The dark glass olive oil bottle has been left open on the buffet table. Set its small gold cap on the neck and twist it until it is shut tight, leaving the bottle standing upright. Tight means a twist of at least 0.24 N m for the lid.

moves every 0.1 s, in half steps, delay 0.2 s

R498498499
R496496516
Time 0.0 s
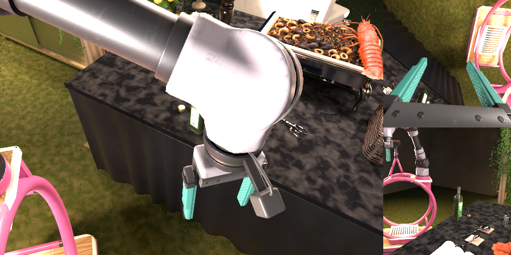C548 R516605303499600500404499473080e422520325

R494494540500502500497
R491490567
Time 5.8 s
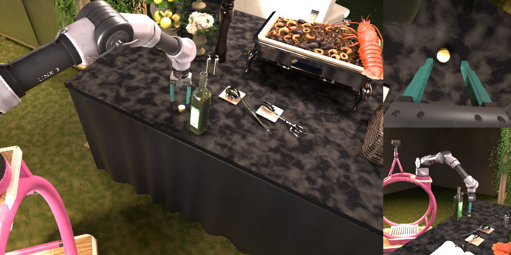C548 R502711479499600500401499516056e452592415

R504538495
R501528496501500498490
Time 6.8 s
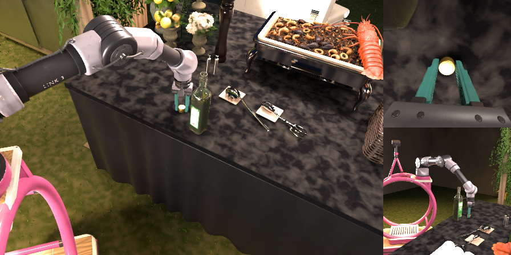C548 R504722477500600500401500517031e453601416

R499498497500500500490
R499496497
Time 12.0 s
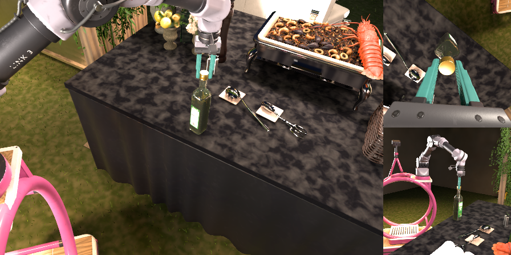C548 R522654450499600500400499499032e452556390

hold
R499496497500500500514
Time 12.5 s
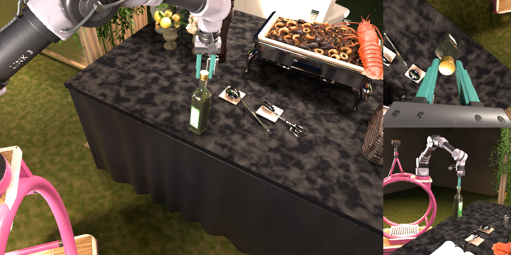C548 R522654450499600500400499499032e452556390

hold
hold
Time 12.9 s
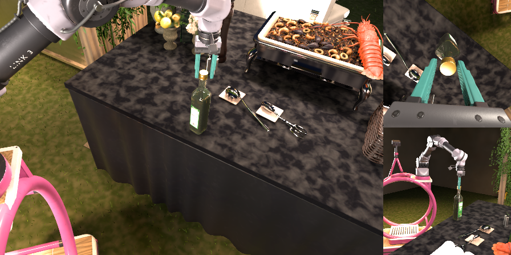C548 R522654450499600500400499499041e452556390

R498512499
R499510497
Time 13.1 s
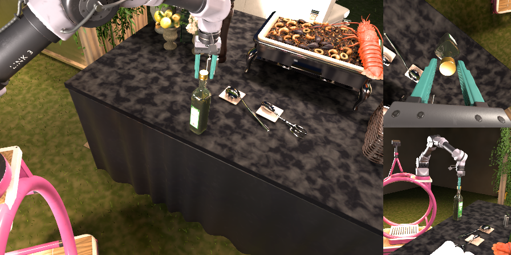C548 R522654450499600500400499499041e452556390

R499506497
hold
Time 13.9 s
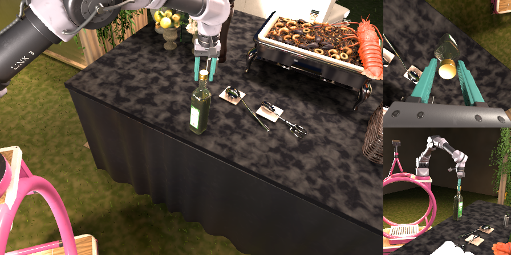C548 R522657450499600500400499499041e453557390

hold
hold
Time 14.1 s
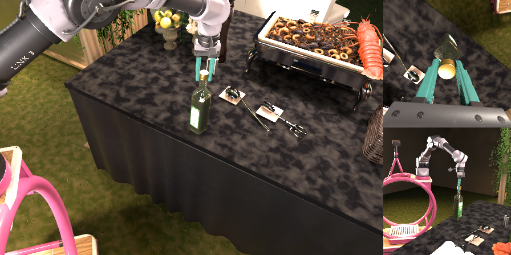C548 R522657450499600500400499499032e453557390

hold
R499502497501508498500
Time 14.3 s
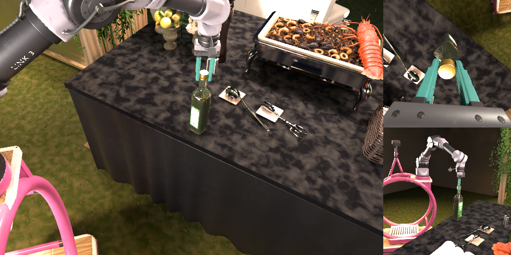C548 R522657450499600500400499499032e453557390

R497512497501522498500
R497520497500542500500
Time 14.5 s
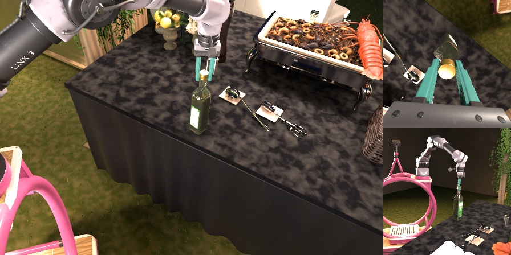C548 R522657450499600500400499500032e453557390

R499526497500564500500
R499530497500582500500
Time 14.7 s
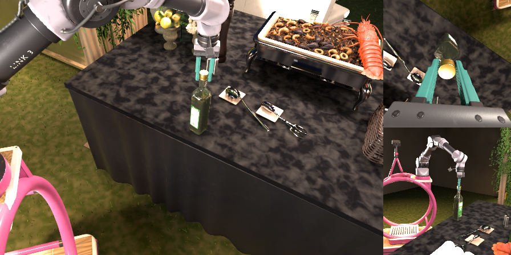C548 R522657450499600500400499510032e452557390

R497532497500590500500
R498534495497594501500
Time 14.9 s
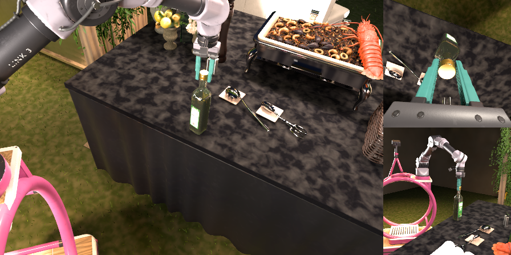C548 R522657450500600501406499535032e452557392

R498532495497596501500
R498532495499596502500
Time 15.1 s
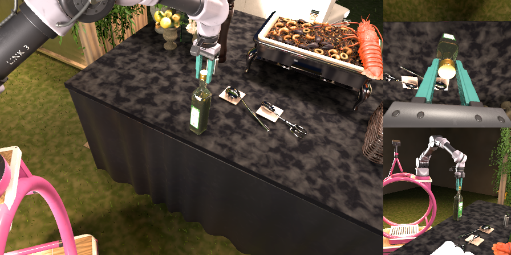C548 R521657450500600501423499564032e450556394

R496532494499596502500
R496534494499596502500
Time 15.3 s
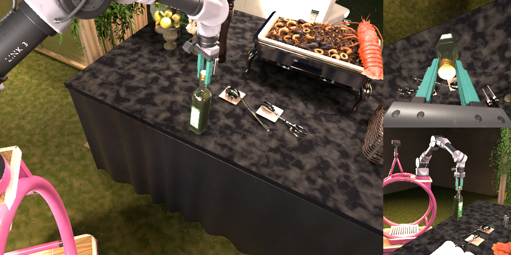C548 R521657450501600501450499587032e448556397

R496534494499594504500
R496532494499596504500
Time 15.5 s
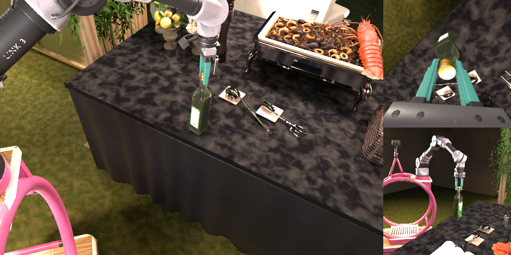C548 R520657450501600502491499600032e445556400

R495532496499596504500
R495534496499596502500
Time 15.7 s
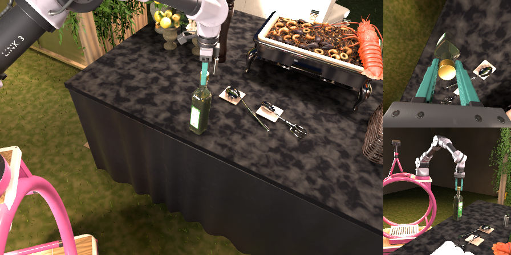C548 R520658450501600501526499597032e444557403

R496534494499596502500
R496534494499596502500
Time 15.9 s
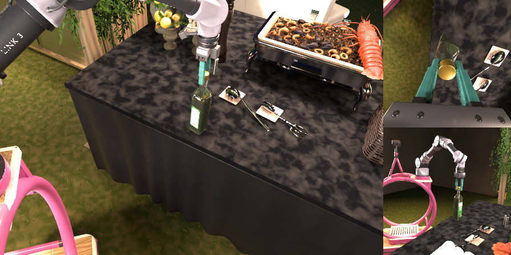C548 R519658451501600501557499582031e442557406

R496534494499596502500
R496534494499596502500
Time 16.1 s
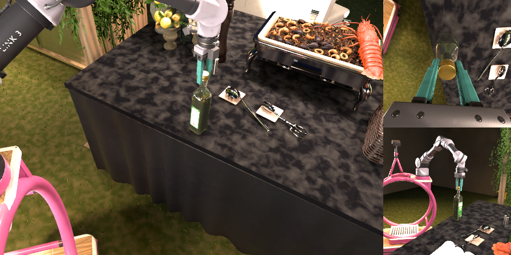C548 R519658451501600500582499557031e440558409

R496534494501596503500
R496534494502596501500
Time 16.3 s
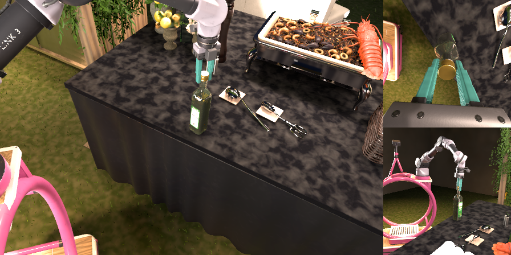C548 R519658452501600500597499526031e438560412

R496534494500594500500
R496534494499596502500
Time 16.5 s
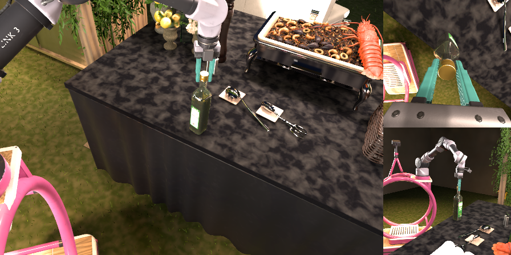C548 R520658452501600500600499491031e437561414

R496534494499594502500
R496534494500592500500
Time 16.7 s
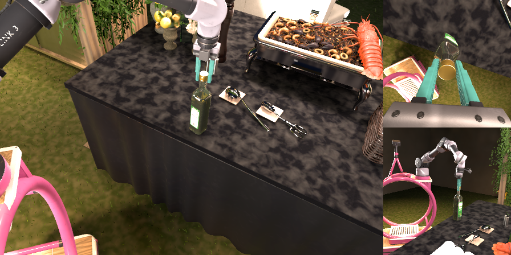C548 R520658453501600500594499466031e436562416

R495534496500582500500
R496532494500564500500
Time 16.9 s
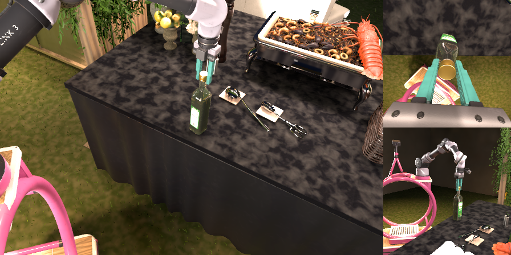C548 R521658453501600500572499430031e433564420

R496532494500544500500
R496532494499522502500
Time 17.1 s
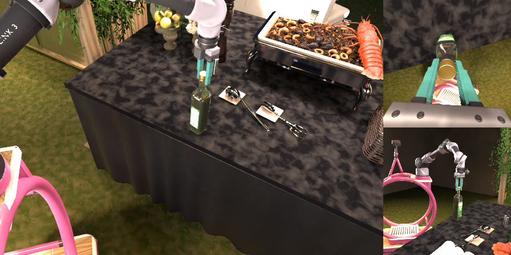C548 R521658453501600500553500415031e432566422

hold
hold
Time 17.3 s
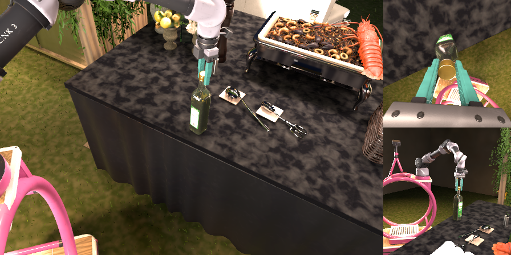C548 R521658453501600500546500411031e432566422

hold
R495532496498506499500
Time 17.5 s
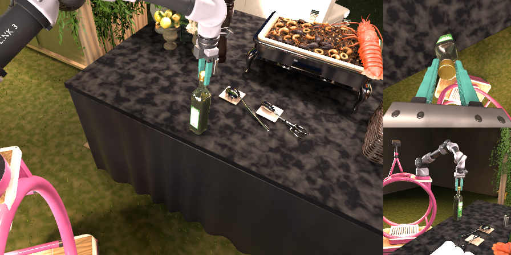C548 R521658453500600500545500411031e432566422

R495534496498514499500
R495534496499524502500
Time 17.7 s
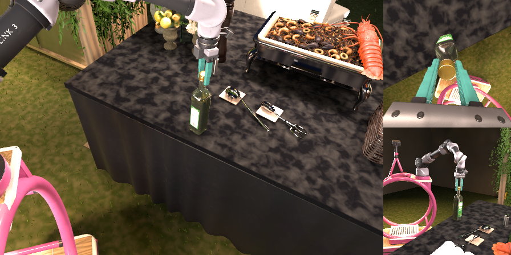C548 R521658453500600500545500410031e432566422

R496534494499532502500
R495534496500538500500
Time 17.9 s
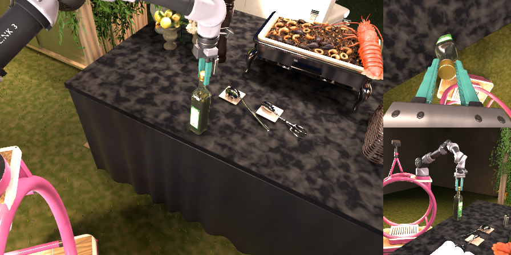C548 R521658453501600500539500408031e432567423

R495532496500544500500
R496532494499546502500
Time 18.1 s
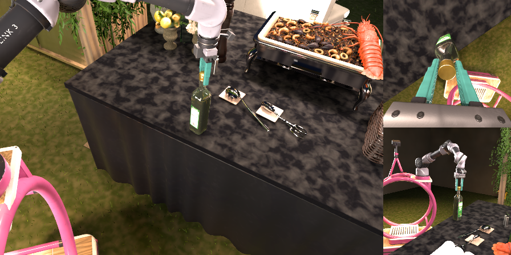C548 R522658453501600500524500403031e431568424

R494532498499544502500
R492534499500536500500
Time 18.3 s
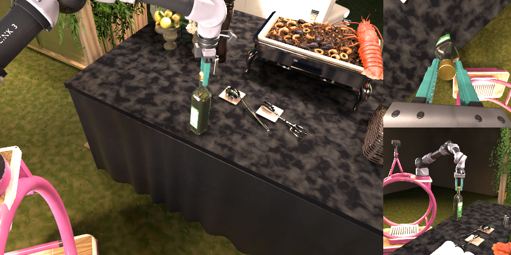C548 R522658452501600500512500401031e431569425

R492534499500524500500
R494532500499518502500
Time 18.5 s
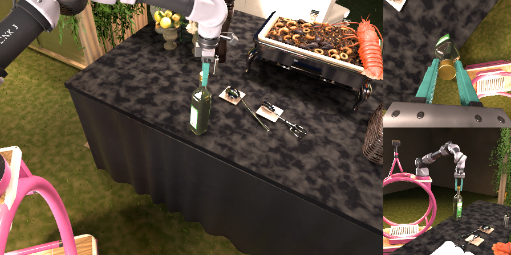C548 R522658452500600499497499400031e430570426

R494532500501516503500
R494532500500514500500
